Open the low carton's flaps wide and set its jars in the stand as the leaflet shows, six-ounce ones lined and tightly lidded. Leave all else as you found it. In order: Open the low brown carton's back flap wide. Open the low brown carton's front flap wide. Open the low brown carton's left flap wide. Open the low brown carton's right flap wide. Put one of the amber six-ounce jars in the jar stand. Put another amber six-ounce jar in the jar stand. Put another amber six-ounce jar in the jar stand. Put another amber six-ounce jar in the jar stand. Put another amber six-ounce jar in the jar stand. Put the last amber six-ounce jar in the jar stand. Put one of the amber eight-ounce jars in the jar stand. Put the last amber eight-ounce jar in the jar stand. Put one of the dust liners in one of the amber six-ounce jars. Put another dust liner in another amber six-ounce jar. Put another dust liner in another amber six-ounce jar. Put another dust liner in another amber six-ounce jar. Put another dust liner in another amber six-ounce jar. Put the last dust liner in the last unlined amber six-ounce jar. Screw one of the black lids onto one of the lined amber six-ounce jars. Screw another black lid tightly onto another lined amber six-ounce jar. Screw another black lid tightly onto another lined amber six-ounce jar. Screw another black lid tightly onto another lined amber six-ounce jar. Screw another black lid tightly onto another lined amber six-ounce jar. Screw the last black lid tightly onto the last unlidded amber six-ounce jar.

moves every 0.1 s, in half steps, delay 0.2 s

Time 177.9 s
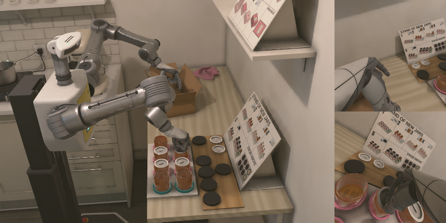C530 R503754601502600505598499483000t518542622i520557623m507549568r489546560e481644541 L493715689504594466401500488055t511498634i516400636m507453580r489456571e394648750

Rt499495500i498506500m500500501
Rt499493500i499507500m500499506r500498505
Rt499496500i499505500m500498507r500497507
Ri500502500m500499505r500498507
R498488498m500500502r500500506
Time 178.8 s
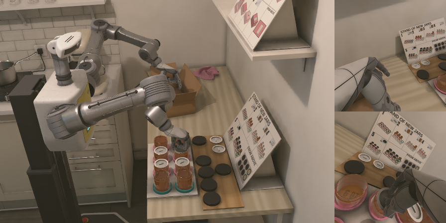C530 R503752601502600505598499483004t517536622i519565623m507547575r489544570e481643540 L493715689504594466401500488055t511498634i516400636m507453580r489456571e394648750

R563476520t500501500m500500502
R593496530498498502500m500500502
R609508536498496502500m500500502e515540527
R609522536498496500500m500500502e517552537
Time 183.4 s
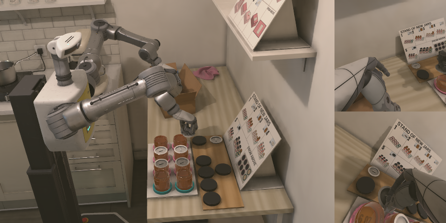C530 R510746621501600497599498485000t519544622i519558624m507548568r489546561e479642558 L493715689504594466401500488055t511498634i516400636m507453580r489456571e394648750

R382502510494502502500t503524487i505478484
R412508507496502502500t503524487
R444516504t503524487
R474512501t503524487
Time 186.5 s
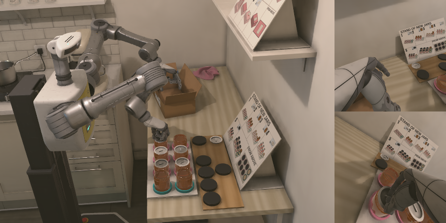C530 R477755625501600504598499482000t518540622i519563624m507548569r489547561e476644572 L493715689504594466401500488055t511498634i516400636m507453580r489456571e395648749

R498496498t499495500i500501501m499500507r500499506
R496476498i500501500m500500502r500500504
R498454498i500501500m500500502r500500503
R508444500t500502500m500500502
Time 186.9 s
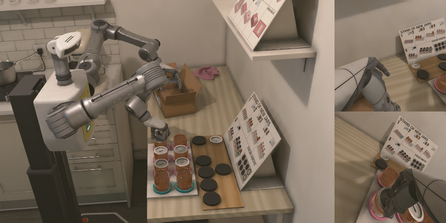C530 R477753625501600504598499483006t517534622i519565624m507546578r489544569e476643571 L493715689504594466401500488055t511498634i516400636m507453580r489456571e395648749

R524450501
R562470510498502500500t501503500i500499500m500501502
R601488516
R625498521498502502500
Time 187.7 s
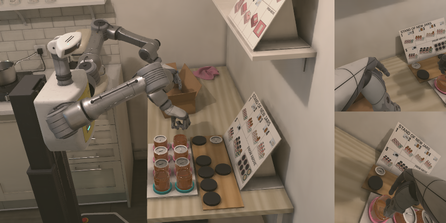C530 R510744631500600501598500480003t517536622i519565624m507547580r489544571e479644563 L493715689504594466401500488055t511498634i516400636m507453580r489456571e395648750

R621544517500502498500
R615558518500502498500
R607562516500502496500
R583552515
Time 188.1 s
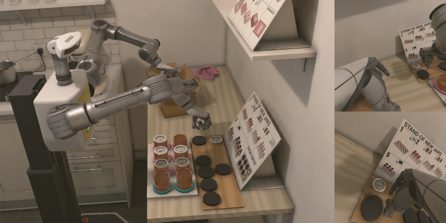C530 R536752635498600500598502478003t517536622i519565624m507547580r489544571e481660568 L493715689504594466401500488055t511498634i516400636m507453580r489456571e394648750

R556536510
R528518503502500496500
hold
hold
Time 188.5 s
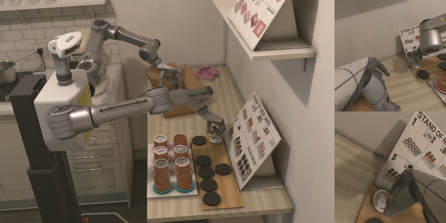C530 R549760638499600500597501478003t517536622i519565624m507547580r489544571e480674575 L493715689504594466401500488055t511498634i516400636m507453580r489456571e394648749

R496498500
R498500500
R498510500
R496522498
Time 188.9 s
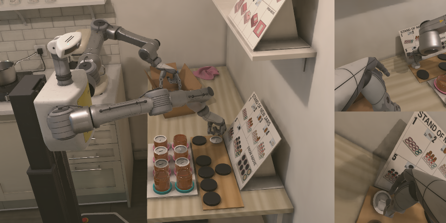C530 R549760638500600500597500478003t517536622i519565624m507547580r489544571e480674575 L493715689504594466401500488055t511498634i516400636m507453580r489456571e394648750

R496528498
R496528496
R498526496
R496522498
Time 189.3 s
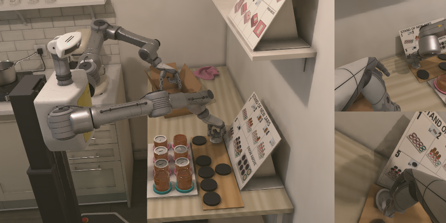C530 R549766638500600500597500478003t517536622i519565624m507547580r489544571e480678577 L493715689504594466401500488055t511498634i516400636m507453580r489456571e394648750

R496514498
hold
hold
hold
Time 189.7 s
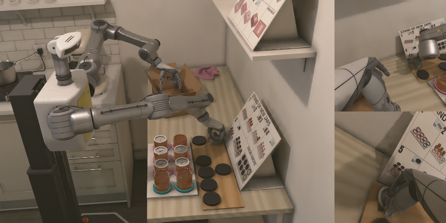C530 R549769638500600500597500478003t517537622i519565624m507547580r489544571e479681577 L493715689504594466401500488055t511498634i516400636m507453580r489456571e394648750

Rt500500501i500498500
Rt500504501i500495500
hold
Rt501505500i501495500
Rt501505500i501495500
Rt500501500i500495500
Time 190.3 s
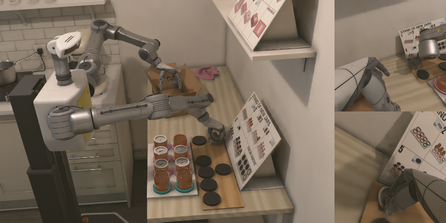C530 R549769638500600500597500478000t518540623i519561624m507547580r489544571e479681577 L493715689504594466401500488055t511498634i516400636m507453580r489456571e395648750

Rt501509496i501493496m500500499r500500499
Rt502518491i503485490m500500496r500500497
R496498498t503525487i505479485
R496484498t503524488m500500497r500500497
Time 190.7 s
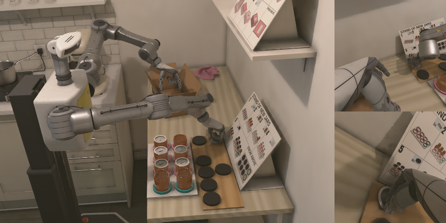C530 R549769638500600500597500478000t518543622i520557623m507547579r489544570e479681577 L493715689504594466401500488055t511498634i516400636m507453580r489456571e394648750

R490466496t503524488m500500497r500500497
R464448489498500500500t503524488m500500497r500500497
R431438481496498500500t503524488i505478485m500500497r500500497
R409428475494498502500t503524488m500500497r500501497
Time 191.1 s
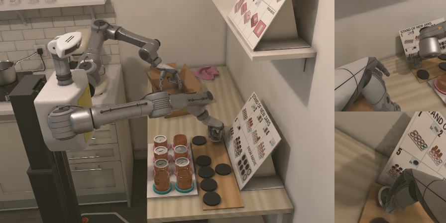C530 R546764638500600500597499478000t519543622i520557624m507547574r489544566e480674575 L493715689504594466401500488055t511498634i516400636m507453580r489456571e394648750

R399424472494496502500t503524487m500500497r500501497
R391432472494496502500t503524487i505478484m500500497r500501497e489402474
R385446470494496502500t503524487m500500497r500501498e485416483
R381468470492498504500t503524487m500501498r500501499
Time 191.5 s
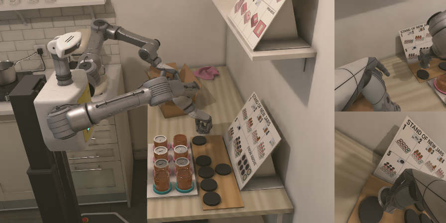C530 R527749632501600497598498480000t519544622i520558624m507547570r489545562e480653567 L493715689504594466401500488055t511498634i516400636m507453580r489456571e394648750

R387488470492498504500t503524487m500501498r500502499
R413506477t503524487
R443514484496498502500t503524487
R472512491t503524487
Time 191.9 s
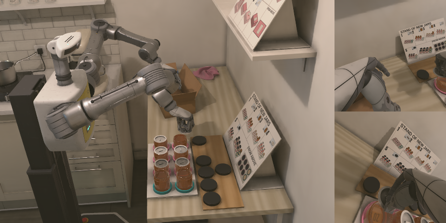C530 R505746626501600494598498482000t519544622i520558624m507548568r489547560e478642566 L493715689504594466401500488055t511498634i516400636m507453580r489456571e395648750

R490504496498500502500t503524487
Rt503524487
Rt503524487
Rt503524487
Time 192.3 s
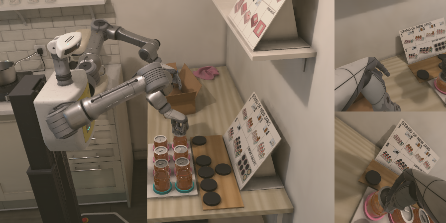C530 R502748626500600492598499483000t519544622i520558624m507548568r489547560e477643566 L493715689504594466401500488055t511498634i516400636m507453580r489456571e395648749

Rt503524487
R498502496t503524487
R498510496t503524487
R498516494t502524487
R496518494t502524487
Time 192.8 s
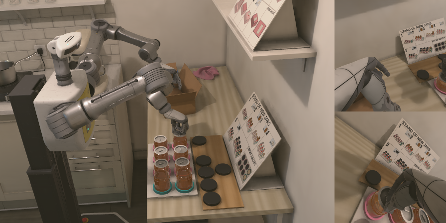C530 R502749625500600492598499483000t519544622i520558624m507548568r489547560e478643566 L493715689504594466401500488055t511498634i516400636m507453580r489456571e395648750

R496516496t502524487
R498514502t502524487
R500512502506500498500t502524488
R500512496520500495500t502524488
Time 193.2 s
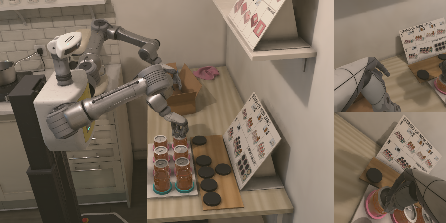C530 R502753625500600492598499483000t519544622i520558624m507548568r489547560e478646567 L493715689504594466401500488055t511498634i516400636m507453580r489456571e395648750

R498508494524500495500t502523488
Rt502523487
Rt502523487
Rt502524487
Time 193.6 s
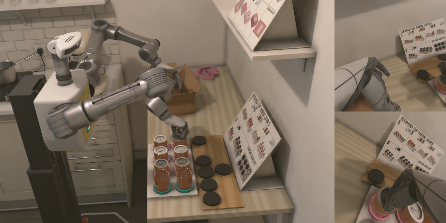C530 R502754625502600504598499483000t519544622i520558624m507548568r489547560e480647563 L493715689504594466401500488055t511498634i516400636m507453580r489456571e395648750

Rt502524487
Rt502523487
R498500496t502523487
Rt501514494i503487492
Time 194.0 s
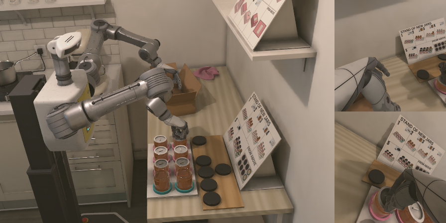C530 R502754626502600504598499483000t519544622i520558624m507548568r489547560e480647563 L493715689504594466401500488055t511498634i516400636m507453580r489456571e394648750

Rt500501500i500499500
R498498498t500499500i500501500
hold
Rt500499500i500501500
Rt500499500i500501500
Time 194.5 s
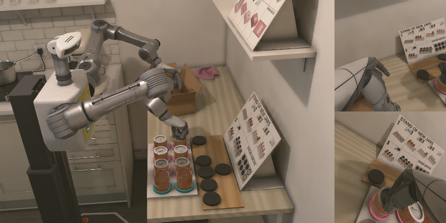C530 R502755626502600504598499483000t518542623i519559624m507548568r489547560e480647563 L493715689504594466401500488055t511498634i516400636m507453580r489456571e395648750

Rt499495500i499505500
Rt499493499i499506499m500499506r500498505
Rt499495500m500498508r500497507
Rt500498500i500501500m500499509r500497507
R498488498m500500503r500499506
R500468500i500500501m499500502
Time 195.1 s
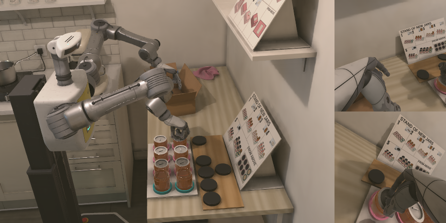C530 R502755626502600504598499483003t517536622i519565623m507546574r489544566e480647563 L493715689504594466401500488055t511498634i516400636m507453580r489456571e395648750

R516446507498500502500m499500502r500500503
R545430522
R573434537496500502500m500500502
R596460546m500501502
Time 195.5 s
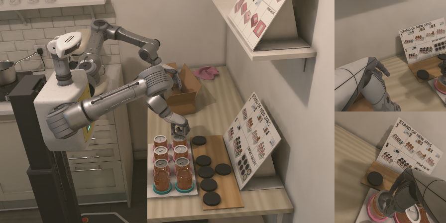C530 R504747627501600503598499483003t517536622i519565624m506546578r489544571e478642562 L493715689504594466401500488055t511498634i516400636m507453580r489456571e394648750

R594484546498500500500
R575496535498500500500
R547498522
hold
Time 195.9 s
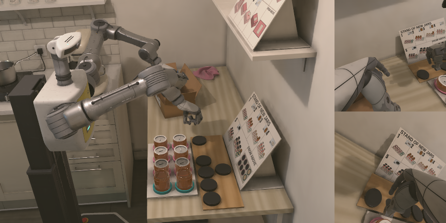C530 R523740636500600500598500482004t517536622i519565624m507547580r489544571e479648567 L493715689504594466401500488055t511498634i516400636m507453580r489456571e395648750

R502498500
hold
hold
Rt500500501i500501501m500500501
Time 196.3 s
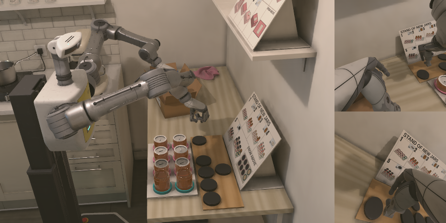C530 R527740638500600500598500482004t517536622i519565624m507547580r489544571e479649568 L493715689504594466401500488055t511498634i516400636m507453580r489456571e394648750

Rt498493506i499510507m500502508
Rt495477512i499526512m499512534
Rt493462510i502537509m497542550
Rt494464504i506530503m498556541
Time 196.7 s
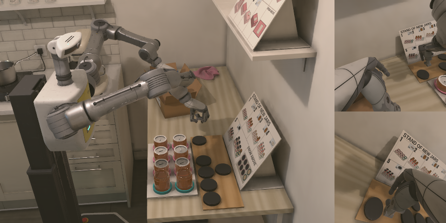C530 R527740638500600500598500482007t517534624i518569627m507547582r489544571e479649568 L493715689504594466401500488055t511498634i516400636m507453580r489456571e394648750

Rt496476498i504518498m501546518
Ri505509498m503527503
Rm502512501
hold
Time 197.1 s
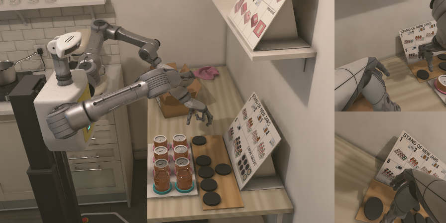C530 R527740638500600500598500482098t509492634i522609635m505604635r489544571e479649568 L493715689504594466401500488055t511498634i516400636m507453580r489456571e394648750

Ri501500500m500502500
Li501499500m499500503
Lt499504501i503495501m499498519
Lt499508500i506493500m498482540
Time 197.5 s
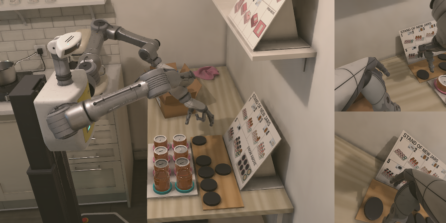C530 R527740638500600500598500482104t509490633i526612635m507613635r489544571e479649568 L493715689504594466401500488055t511498634i516400636m507453581r489456571e394648750

Lt498510499i507493500m500447548
Lt499508499i506493499m501444534
Lm502462511
Lm501480500
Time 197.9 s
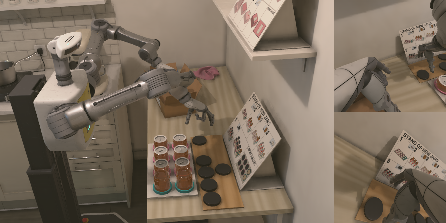C530 R527740638500600500598500482104t509490633i526612635m507613635r489544571e479649568 L493715689504594466401500488094t509509633i524390636m506407635r489456571e394648750

hold
Li500499500m500494500
Rt501504501i500497501m500499500
R498510498500506500500t501508501i500493501m500495500
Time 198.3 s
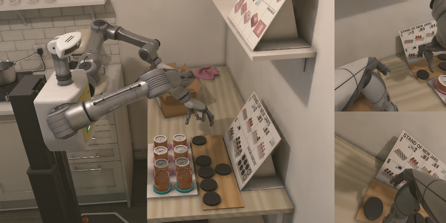C530 R527740638500600500598500482104t509490633i526612635m507613635r489544571e479649568 L493715689504594466401500488104t509510633i525388635m507388635r489456571e394648750

R498528498500514500500m500492500
R496552498500522500500t501505500i500496500m500495500
R498566498500530500500t501503500i500496500m500495500
R498564500500530500500i500499500m500498500
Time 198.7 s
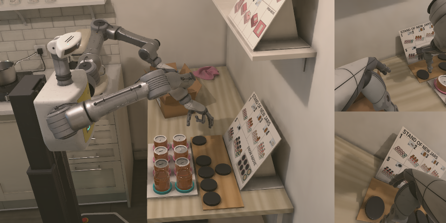C530 R527746638500600500596500474091t510498634i526605636m507606635r489544571e479654571 L493715689504594466401500488104t509510633i525389635m507387635r489456571e394648750

R498550498500524498500t500513501i500495501m500493500r500500498
R496528496500514498500t500501500i500499500m500498500r500499500
Rt500505500i500498500m500497500r499500500
Rt499494499i500501499m500501500r500500501
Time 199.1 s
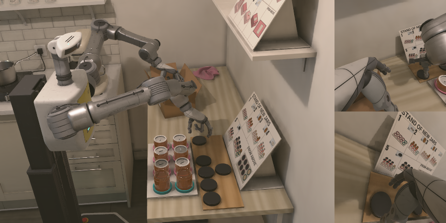C530 R527756639500600500591500458079t511505635i526601636m507601635r489544570e479662577 L493715689504594466401500488104t509510633i525389635m507387635r489456571e394648750

hold
hold
hold
R500510500
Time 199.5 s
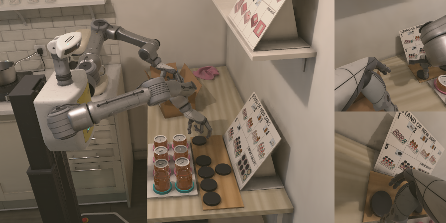C530 R527757638500600500591500457085t510500634i526602635m507601635r489543571e478663577 L493715689504594466401500488104t509510633i525389635m507387635r489456571e394648750

R500524500
R500532500
R498530498
R498528498
R498524498
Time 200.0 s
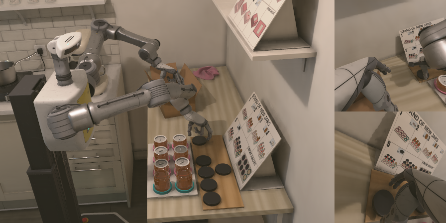C530 R528761639500600500591500457085t510500634i526602635m507601635r489543571e478666578 L493715689504594466401500488104t509510633i525389635m507387635r489456571e394648750

R498514498
hold
hold
hold
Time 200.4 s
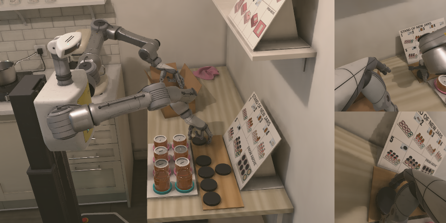C530 R528766639500600500590500457085t510500634i526602635m507601635r489543571e478670580 L493715689504594466401500488104t509510633i525389635m507387635r489456571e394648750

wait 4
Rt501504500i500496500m500496500
Rt501506500i500495500m500495500
Rt501506500i500495500m500495500
Rt501506500i500495500m500495500
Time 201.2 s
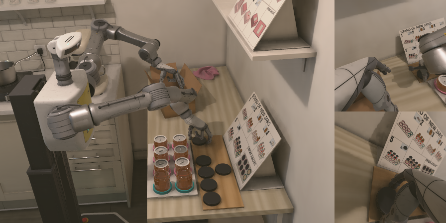C530 R528766639500600500591500458078t511504634i526598635m506598635r489543571e478670580 L493715689504594466401500488104t509510633i525389635m507387635r489456571e394648750

Rt501506500i500495500m500495500
Rt501505500i500495500m500495500
Rt500501500i500499500m501500500
Rt501515500i499493500m500494499r500500499
Rt502530497i499487500m500487498r500500497
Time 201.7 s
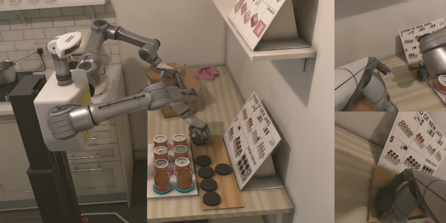C530 R528766639500600500591500458070t512508634i526593635m507594635r489543571e478670580 L493715689504594466401500488104t509510633i525389635m507387635r489456571e394648750

Rt503540492i499481498m499481496
Rt503538492r500500497
Rt503538492i498479498m500479496r500500497
Rt503538492r500500497
Rt503538492r500500497
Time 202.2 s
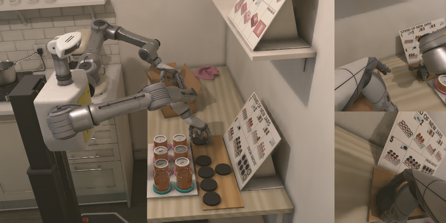C530 R528766639500600500591500458066t512511634i526592635m506594635r489543568e478670580 L493715689504594466401500488104t509510633i525389635m507387635r489456571e394648750

Rt503538492r500501497
R498486496500498500500t503538492r500501497
R496466496502496500500t503538492r500501497
R494442494506482498500t503538492r500501498
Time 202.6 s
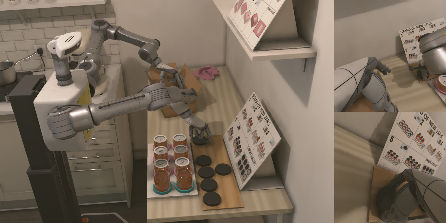C530 R528766639500600500591500458066t512511634i526592635m507593635r489544563e478669579 L493715689504594466401500488104t509510633i525389635m507387635r489456571e394648750

R488420490510462498500t503538492
R479408483514442497500t503538492r500502499
R467408475518428499500t503538492
R451428464520420501500t503538492e507434362
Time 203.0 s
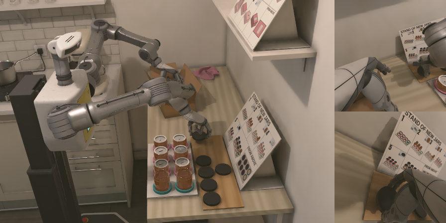C530 R526754638501600505597500475066t512511634i526592635m507593635r489545561e481654567 L493715689504594466401500488104t509510633i525389635m507387635r489456571e394648750

R432456453520416505500t503538492e502462354
R422480447518420507500t503538492
R422494449518426509500t503538492
R436506458514442507500t503538492
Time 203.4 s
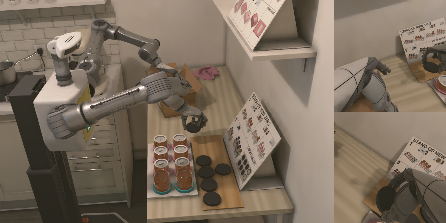C530 R515741631494598516595500531066t512511634i527592635m507593635r489547560e481644539 L493715689504594466401500488104t509510633i525389635m507387635r489456571e394648749

R461518473510462506500t503538492
R477522487506480504500t503538492
R492514494504492504500t503538492
Rt503538492
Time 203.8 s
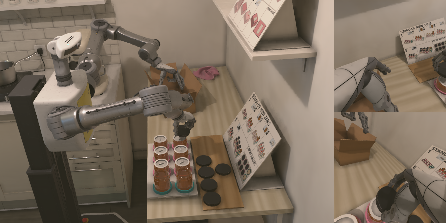C530 R504743624484597520578500563066t512511634i527592635m507593635r489547560e481648525 L493715689504594466401500488104t509510633i525389635m507387635r489456571e394648750

Rt503538492
Rt503538492
Rt503538492
R496500498t503538492
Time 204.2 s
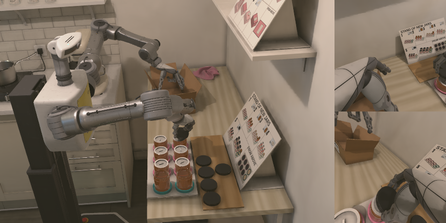C530 R504744624483596521577500564066t512511634i527592635m507593635r489547560e481649524 L493715689504594466401500488104t509510633i525389635m507387635r489456571e394648750

R494502498t503538492
Rt503538492
Rt503538492
Rt503538492
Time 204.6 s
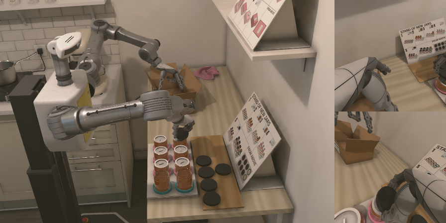C530 R503744624482596521577500564066t512511634i527592635m507593635r489547560e481650524 L493715689504594466401500488104t509510633i525389635m507387635r489456571e394648749

Rt503538492
R496500498t503538492i497480498
R496510498t504538492
R494520500t504538492
R496520500t504538492
R496514500t504538492
R492506504t504538492
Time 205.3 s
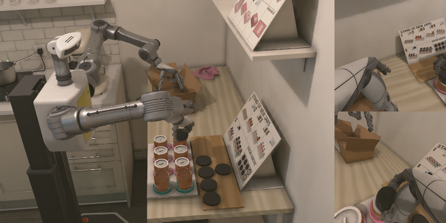C530 R503747624482596521577500564066t512511634i526592635m507593635r489547560e482652525 L493715689504594466401500488104t509510633i525389635m507387635r489456571e394648750

R486502509498500498500t503538492
R484504511488500490500t503538492
R486506511475500481500t503538492
R490508508471500475500t503538492
